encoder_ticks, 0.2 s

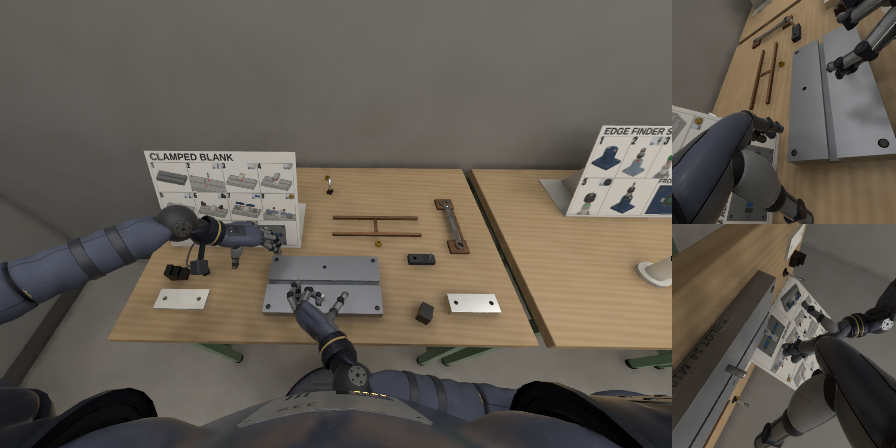R joints 4 23 -79 119 -59 -59 -7, 343 33 111, 92 -20 -33, 21 98 0, 96, tips 15 -12 123, 24 105 124, 6 104 125, -10 40 66, -21 39 60. L joints 46 64 -71 110 83 -44 -29, 443 208 103, 0 0 -100, -41 91 0, 96, tips 15 12 123, 21 -106 124, 4 -106 125, -13 -107 122, -28 -104 102. Torso joints 841. Base. Camera 124 -1 683, 59 -1 -80, -1 -100 0
2091,2311,1149,3407,1381,1381,1968,96,15,-12,123,24,105,124,6,104,125,-10,40,66,-21,39,60,2575,2775,1245,3305,2988,1552,1719,96,15,12,123,21,-106,124,4,-106,125,-13,-107,122,-28,-104,102,841,0,0,2048

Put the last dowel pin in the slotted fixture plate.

2071,2323,1209,3447,1448,1335,1989,77,15,1,124,24,89,125,6,92,125,-10,41,65,-21,39,60,2550,2863,1260,3365,2954,1595,1814,96,15,12,123,21,-106,124,4,-106,125,-13,-107,122,-28,-104,102,841,0,0,2048
